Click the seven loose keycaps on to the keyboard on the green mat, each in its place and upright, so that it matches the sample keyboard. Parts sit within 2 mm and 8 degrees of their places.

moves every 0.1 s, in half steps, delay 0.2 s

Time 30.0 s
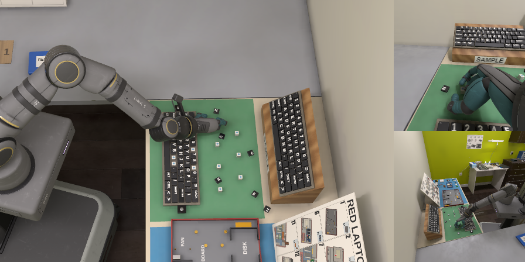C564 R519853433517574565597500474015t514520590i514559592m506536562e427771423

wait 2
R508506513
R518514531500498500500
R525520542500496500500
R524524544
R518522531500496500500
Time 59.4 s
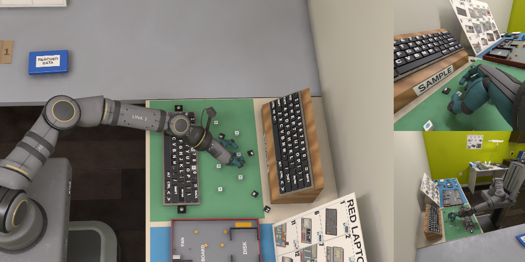C564 R540853404571563531540501408015t514520590i514559592m506537562e422798403

R550524510498508499500
R539524507500506500500
R525522503500504500500
R513516501
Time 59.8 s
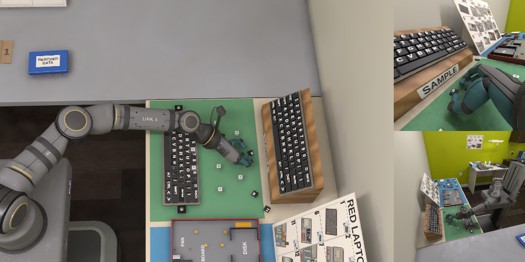C564 R547857406573563527536499407015t514520590i514559592m506537562e430805397

R506512501
hold
R501504498
hold
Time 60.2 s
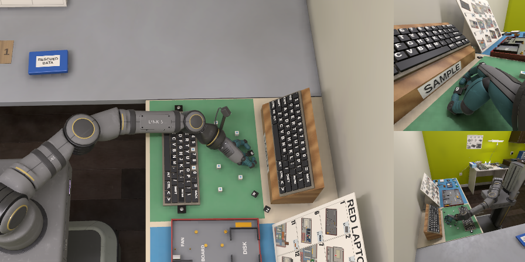C564 R549859406573563527535499406015t514520590i514559592m506537562e433807395

Rt500502500i500497500
Rt500505500i500495500
hold
Ri501495500
Ri501495500
Rt500502500i501495500
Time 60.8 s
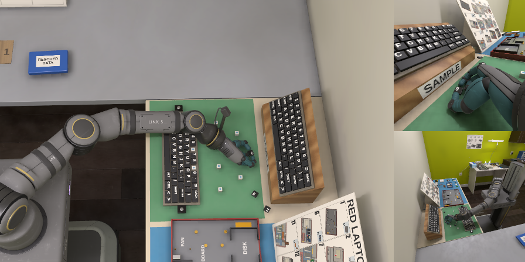C564 R549859406573563527535499406009t515524590i514555592m505537562e433808395

Rt500499500i500499500
Rt500501499i500498498
Rt500505497i501494496m500500497
R501500498t500508497i501492496
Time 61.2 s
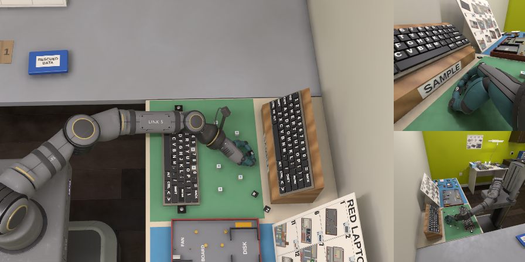C564 R549859406573563527535499406007t515525590i515551592m505537562e433808395

R501494498
R500484500t501509496i502491496m500500497
R500474500
R500466500t501507497i501494497m500500497
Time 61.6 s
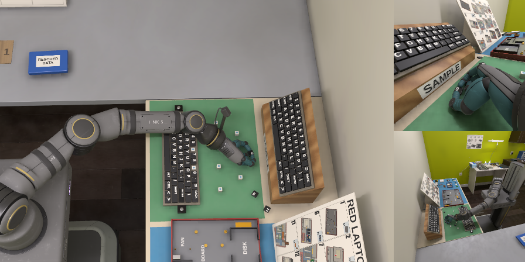C564 R549858406573563527535499406006t515525590i515550591m505537559e433807395

R501466498t500504499i499496499
R499476497m500500498
R499486497t500504498m500500498
Ri501496498m500500498
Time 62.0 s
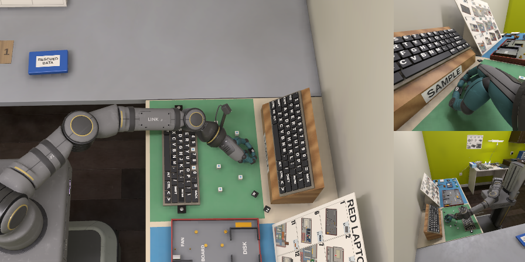C564 R549854406573563527535500406006t515525590i515550592m505537556e432805396

hold
R501498498
hold
R501496498t500503499
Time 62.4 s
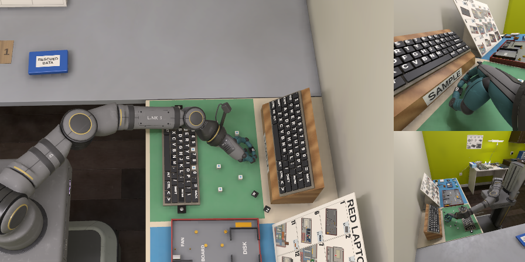C564 R549853406573563527535500406006t515525590i515550592m505537554e432803397

R503486499500496500500i500497498
R504476500500488500500t500502499m500500501
R505470502500478500500i500498499m500500502
R506468505502468501500
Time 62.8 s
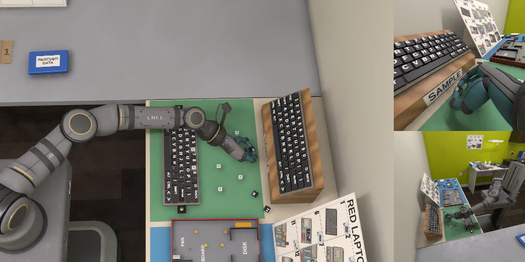C564 R549852406573563528536499407006t515525591i515550592m505537554e431802397

R503474503502462501500m500500502
R498478499500458500500
R491484496500456500500
R485486493499454502500
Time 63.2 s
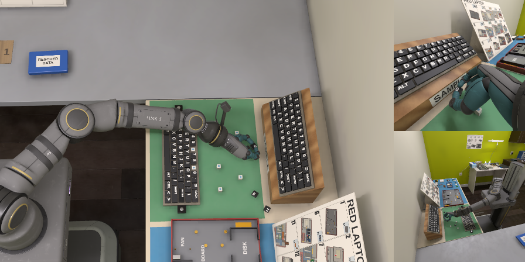C564 R550848407568563537548500412006t515525590i515550592m505537556e431796398

R477490492498452504500
R470490493497452503500
R462492492496452505500t500503499i500497499
R458492492496454505500e529412427
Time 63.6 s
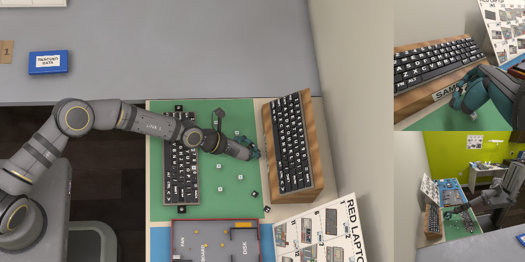C564 R547846406555564554570500428005t515525590i515550592m505537557e434779393

R451494487496454505500i501496498e525422426
R448496485495454506500t501504499m500500499e520432428
R441498480493454506500e516438430
R434500476491456505500
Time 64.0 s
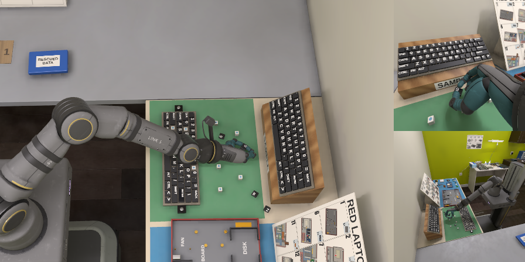C564 R541845406542566562583499445005t515526590i515550592m505537557e437769385

R427504473490456507500
R419506470489456506500
R413510465489454506500
R407512462487454505500
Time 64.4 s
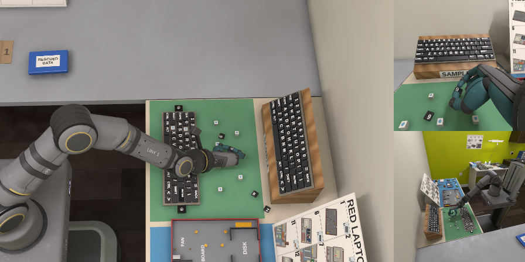C564 R529845403523570567595499469005t515526591i515550592m505537556e438758373

R409518463487458505500
R416520466488464503500
R432526471490472502500e494492493
R452528476492480503500
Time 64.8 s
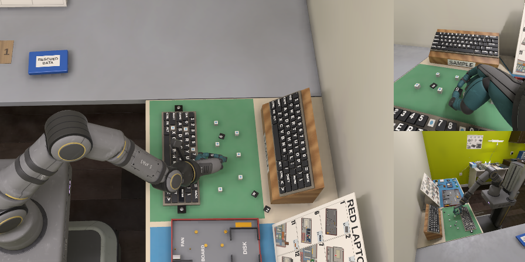C564 R517847398507575566599499490005t515526591i515550592m505537556e437753368

R472522485495488502500t499503499i500497499
hold
Rm500500501
hold
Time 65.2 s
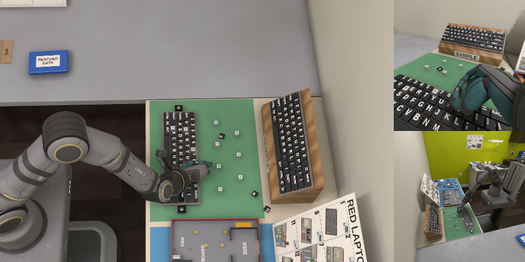C564 R507851395498578563600500503005t515526591i515550592m505537556e437752368

hold
hold
R499508497500502500500t501504498i501496498
R498518495500504500500t501505498i501495498m500500499
R497522497m500500498
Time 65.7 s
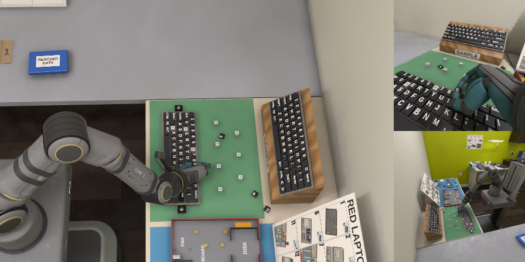C564 R507851394497578562600500504005t514526591i515550592m505537557e437753368

R499520497500504500500
R501514498m500501498
R501510498t500504498i500496498
Rt500501499i500499499m500500501
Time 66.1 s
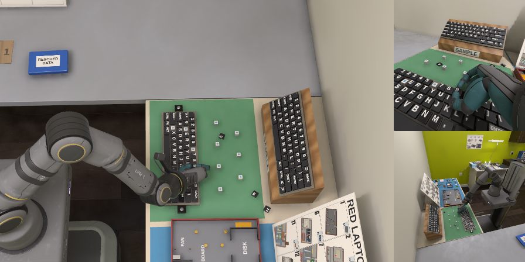C564 R506854394498578562600500502005t515526591i515550592m506537555e438754369

Rt500499500i500501500
Rt500498500
Rt500497501i500502500
Rt500496501i500503500
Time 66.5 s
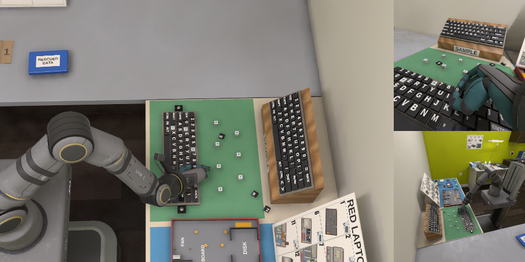C564 R506855394499578562600500502006t515525590i515550592m505537555e439755369

R500500500t499494501i500504500
Rt499494501
Rt499495501
Rt499496501
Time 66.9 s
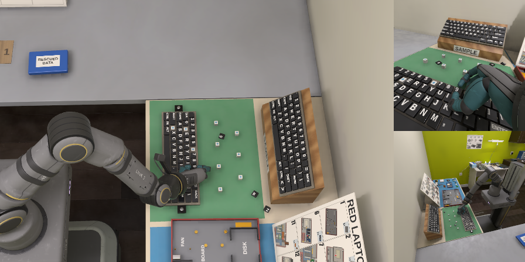C564 R506855394499578562600500501011t515522590i515554592m505537555e439755369

hold
R500500500t499497501
R500498500
R500494500
R501490498t499501500i500496499m500499507
R501490498t500504500i500494499
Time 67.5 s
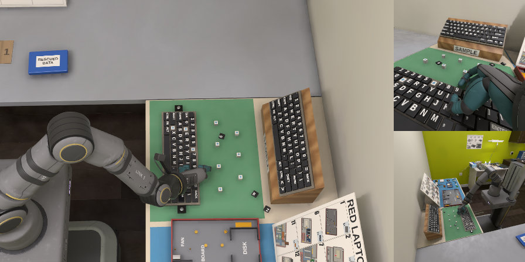C564 R507855394499578562600500502015t514519590i515555592m505537555e439755369

Rt500505500
Rt501505500i501495500
Rt501504500i501495500
Rt501504499i501495500
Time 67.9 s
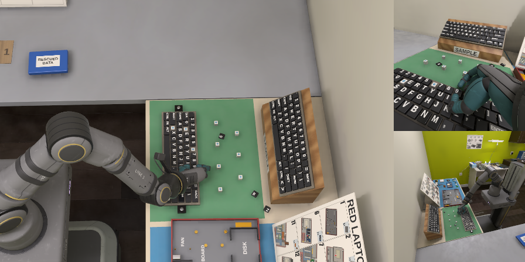C564 R507854394499578562600500501009t514521591i515550592m506536562e438754368

Rt500504500i500495500
Rt500504500
Rt500504500
Rt500505500
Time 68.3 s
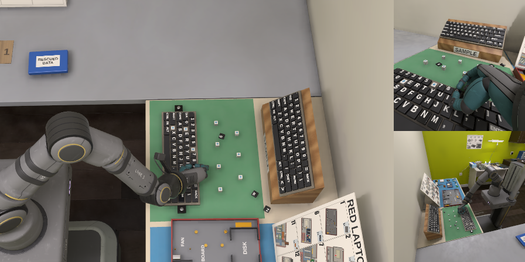C564 R507854394499578562600500501002t515526590i516545592m506536562e438754368

Rt500505500
R500502500t500505500
R500506500t500505500
R500510500t500500499i500499499
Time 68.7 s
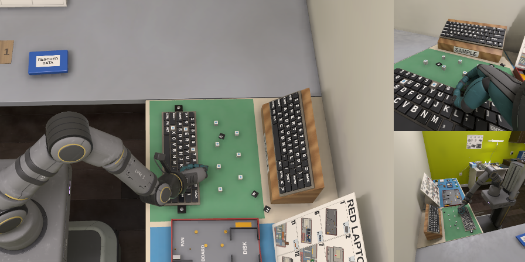C564 R507854394499578562600500501000t515531591i516543592m506536562e438754368

R501512498t500503498i501496498m500500499
R501512498t501506496i502493495m500500498
R499512497t501509495i502490494m500500497
Rm500500497
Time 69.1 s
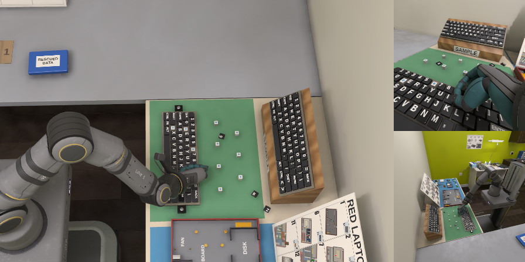C564 R507855394499578562600500502000t515533590i516543592m506536562e439755369

Ri502492495m500500497
Rm500500497
hold
Rm500500497
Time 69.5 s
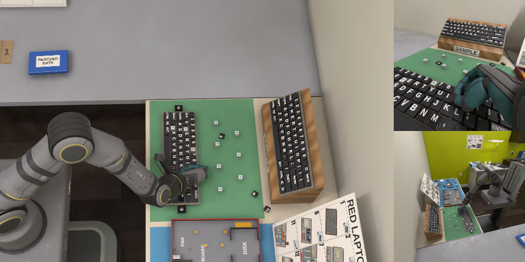C564 R507855394499578562600500502000t516534590i516542590m506536557e439755369

hold
Rm500500497
R501500498m500501498
R502490496
R512474488506504501500t499504498i500498498m500500502
R529460476513510500500t499494500i499509501m500499504
R555454451522518499500t499487501i498516501m499499507
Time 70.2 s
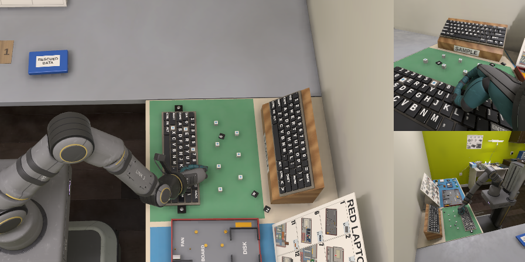C564 R507855394499578562600500502000t516534590i516542591m506537553e439755369

R580458431528528497500t499487502i498515501
R599470413525534498500m500500504e535524466
R608478407519538498500t500496500m500501503e537532471
R612488404509538500500e537536477
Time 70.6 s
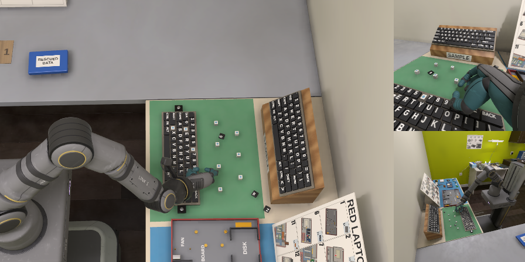C564 R515848387506571570600500492011t514522591i514557592m505536560e441755362

R613496406498538499500t500499499
R610504407485538504500
R607510410477538507500
R596518420471534511500
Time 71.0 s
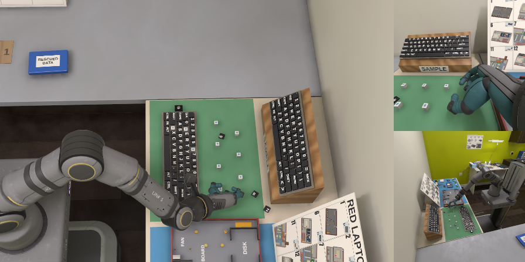C564 R531846374518567572597501475015t514520591i514559592m505537562e446759360

R581522434471528511500
R557528451476522509500
R539530467481514507500
R522522481
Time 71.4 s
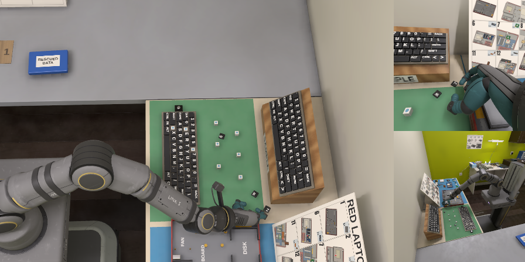C564 R548850360526578557590501456015t514520590i514559592m505537562e451767356

R510512492493504501500
hold
hold
hold
